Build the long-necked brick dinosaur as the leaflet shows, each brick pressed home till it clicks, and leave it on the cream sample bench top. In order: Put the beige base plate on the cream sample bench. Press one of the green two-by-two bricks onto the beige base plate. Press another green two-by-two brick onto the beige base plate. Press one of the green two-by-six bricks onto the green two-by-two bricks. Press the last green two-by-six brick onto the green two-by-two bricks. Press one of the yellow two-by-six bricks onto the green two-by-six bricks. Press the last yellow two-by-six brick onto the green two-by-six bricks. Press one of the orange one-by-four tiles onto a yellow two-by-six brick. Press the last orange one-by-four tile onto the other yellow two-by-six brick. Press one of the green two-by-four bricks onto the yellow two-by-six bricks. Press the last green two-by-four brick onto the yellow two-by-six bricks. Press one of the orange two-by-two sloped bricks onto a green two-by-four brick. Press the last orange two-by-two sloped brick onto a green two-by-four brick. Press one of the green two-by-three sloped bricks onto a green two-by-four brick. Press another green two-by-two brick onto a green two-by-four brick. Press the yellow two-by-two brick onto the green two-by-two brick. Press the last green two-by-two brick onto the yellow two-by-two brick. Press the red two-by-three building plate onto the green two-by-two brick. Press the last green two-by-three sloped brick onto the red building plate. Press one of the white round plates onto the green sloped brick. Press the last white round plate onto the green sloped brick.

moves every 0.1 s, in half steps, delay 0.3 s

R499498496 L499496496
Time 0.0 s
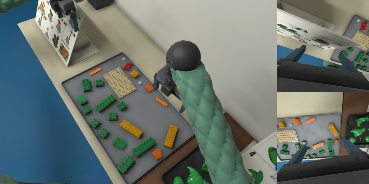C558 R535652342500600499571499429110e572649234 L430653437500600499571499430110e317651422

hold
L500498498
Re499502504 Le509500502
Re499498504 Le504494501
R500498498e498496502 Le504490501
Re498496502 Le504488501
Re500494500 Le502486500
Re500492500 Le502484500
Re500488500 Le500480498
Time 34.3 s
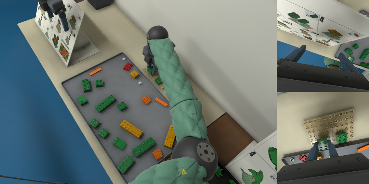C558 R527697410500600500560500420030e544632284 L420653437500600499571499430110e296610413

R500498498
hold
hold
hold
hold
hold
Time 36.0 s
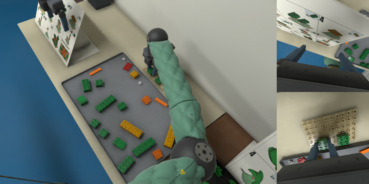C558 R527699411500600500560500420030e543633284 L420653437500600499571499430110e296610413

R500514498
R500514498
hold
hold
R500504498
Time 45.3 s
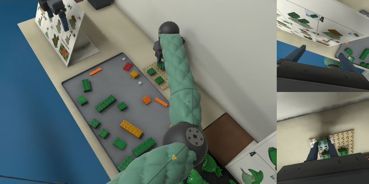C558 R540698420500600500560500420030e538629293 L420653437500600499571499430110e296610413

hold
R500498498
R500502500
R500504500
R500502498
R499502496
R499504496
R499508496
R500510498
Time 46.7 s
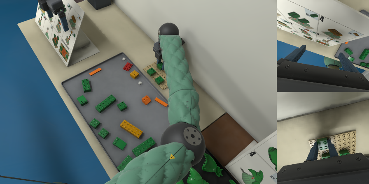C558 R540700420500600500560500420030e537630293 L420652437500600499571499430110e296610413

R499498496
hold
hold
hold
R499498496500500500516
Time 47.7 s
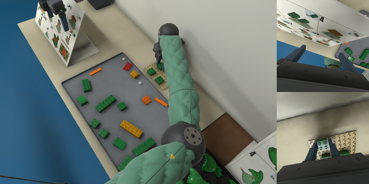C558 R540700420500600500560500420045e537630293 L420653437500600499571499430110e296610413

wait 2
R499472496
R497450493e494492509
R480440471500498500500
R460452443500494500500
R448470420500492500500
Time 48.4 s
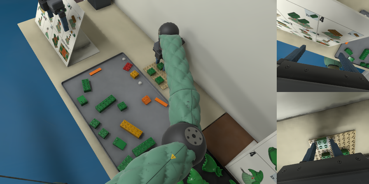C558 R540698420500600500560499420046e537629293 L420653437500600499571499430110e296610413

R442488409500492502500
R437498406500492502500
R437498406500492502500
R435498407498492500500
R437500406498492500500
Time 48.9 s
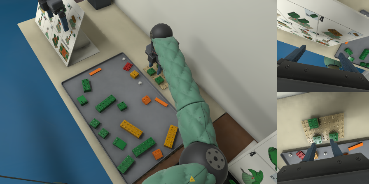C558 R527690402501600500565500424046e550629276 L420652437500600499571499430110e296610413

R437500408498492502500e517524452
R437500406498492502500e515524452
R435498405498492502500e514522455
R435500407498492500500
R435500407498492500500
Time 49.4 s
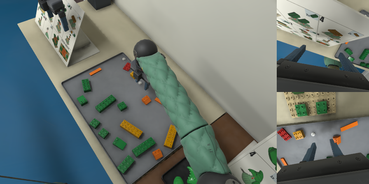C558 R513690381501600500570500428046e556632263 L420653437500600499571499430110e296610413

R435498407498492500500
R435498407498492502500
R435500407500492502500
R435500407500492502500
R437498404498492500500
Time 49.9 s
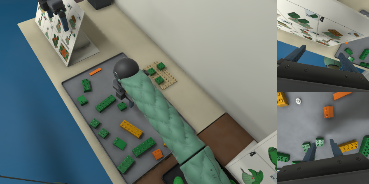C558 R496690358501600500575499433046e561635250 L420653437500600499571499430110e296610413

R440498410498492500500
R440500414498492500500
R454512433498492500500
R472524461
R486526480
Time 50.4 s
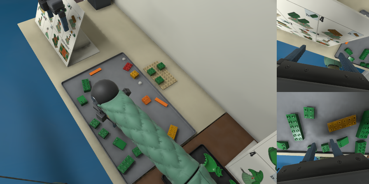C558 R480690335501600500579500439046e563638240 L420653437500600499571499430110e296610413

R497516493
hold
R500502498
hold
hold
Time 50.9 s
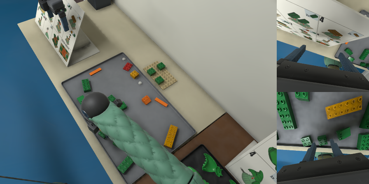C558 R475695328501600499581499441046e563641237 L420653437500600499571499430110e296610413

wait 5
R502510500
R502522500502498500500
R500526498
R500520498
R500512498
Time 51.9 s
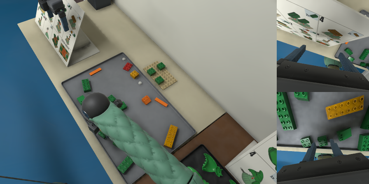C558 R475697328501600499581499441046e563642237 L420653437500600499571499430110e296610413

R500506498
hold
hold
hold
R502498498500500502460
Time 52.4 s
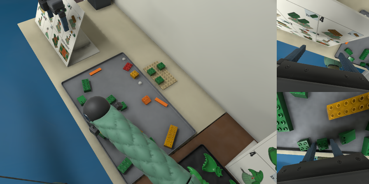C558 R475701328501600500581499442046e562644236 L420653437500600499571499430110e296610413

R502498498500500502460
R500498498500500500460
R500498498500500500460
R500498498500500500490
R500498498500500500490
R499498496500500500490
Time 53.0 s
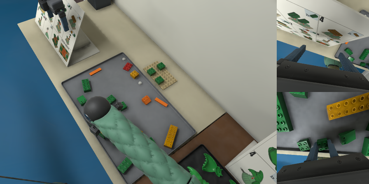C558 R475701328500600500581500442030e562644236 L420653437500600499571499430110e296610413

hold
hold
R500498498
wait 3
R502474502500502500500
R510452508500504500500
R531446533500506500500
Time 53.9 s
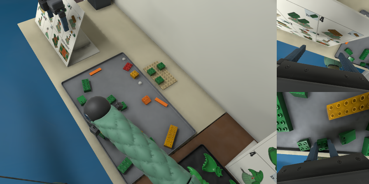C558 R475701328500600500581500442030e562644236 L420653437500600499571499430110e296610413

R554458557500508500500
R571476574500508500500
R576488579502508500500
R579498580502508500500
R579498582502510498500
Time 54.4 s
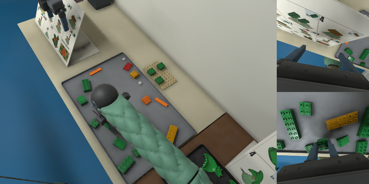C558 R483692337500600499578500438030e563639239 L420653437500600499571499430110e296610413

R581498582502510498500
R579498582502508500500
R577500581502508500500
R579500582502508500500
R580498584502510498500
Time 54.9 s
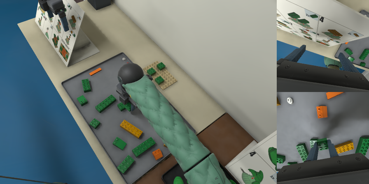C558 R503691358500600499573500432030e563635245 L420653437500600499571499430110e296610413

R579498580502510498500e477500558
R575498581502508500500
R577500583500508500500
R577498581502508498500
R577498581502508498500
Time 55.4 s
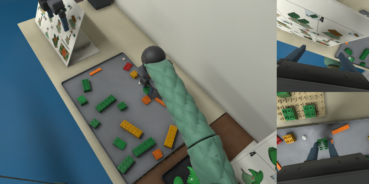C558 R523692380500600500568500426030e559632256 L420653437500600499571499430110e296610413

R579496580502508498500
R576498577502510500500
R558512556502508498500
R532526530
R512528510502502498500
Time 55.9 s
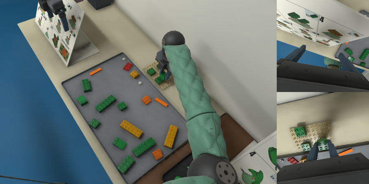C558 R543692401500600499562500422030e552629272 L420653437500600499571499430110e296610413

R504518501
hold
hold
hold
hold
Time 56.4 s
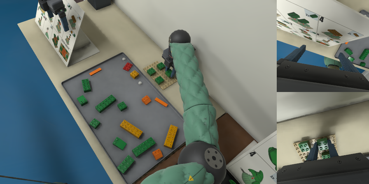C558 R550698408500600500560500420030e547630280 L420653437500600499571499430110e296610413

hold
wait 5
R500500498
R500504498
R499504496
R501504496
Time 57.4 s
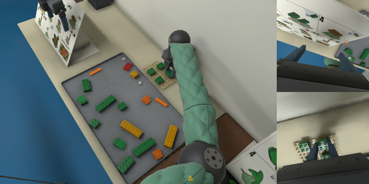C558 R550698408500600500560500420030e547630280 L420653437500600499571499430110e296610413

R501502496
R500504498
R500510498
R500514498
R500518498
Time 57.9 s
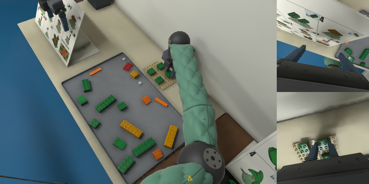C558 R550699408500600500560500420030e547630280 L420653437500600499571499430110e296610413

R500520498
hold
R499510496
R499506496
R499500496
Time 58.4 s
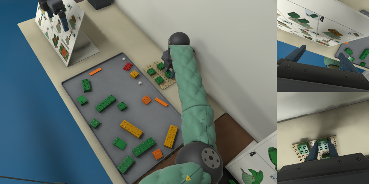C558 R550700408500600500560500420030e546631281 L420653437500600499571499430110e296610413

R499498496
hold
hold
R499498496500500500516
hold
hold
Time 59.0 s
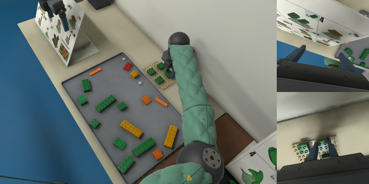C558 R550700408500600500560500420030e546631281 L420653437500600499571499430110e296610413

hold
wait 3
R499472496
R496450491
R488442461
R476452427e533502449
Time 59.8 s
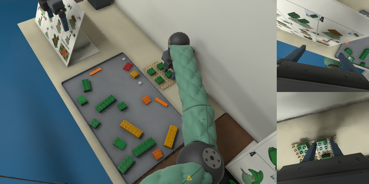C558 R550701408500600500560500420046e547631280 L420653437500600499571499430110e296610413

R468470400
R460486388
R459498386
R459500384
R459500384498502502500
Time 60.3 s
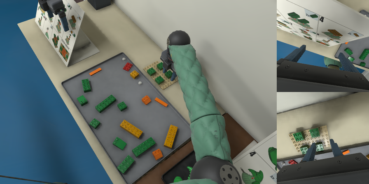C558 R545690396501600500560500420046e555629268 L420653437500600499571499430110e296610413

R459500386
R459500386
R459500384
R459498384
R459498382
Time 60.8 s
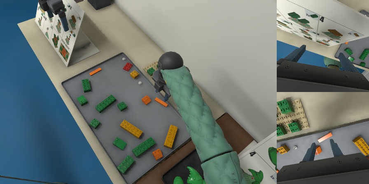C558 R535690367501600501559500419046e565631243 L420653437500600499571499430110e296610413

R461498381
R460500379498502500500
R461498381
R462502389
R471514416
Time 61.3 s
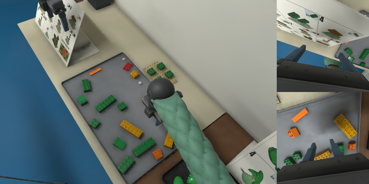C558 R525690338500600500559500419046e569631219 L420653437500600499571499430110e296610413

R482524450
R492524479
R496520491
hold
hold
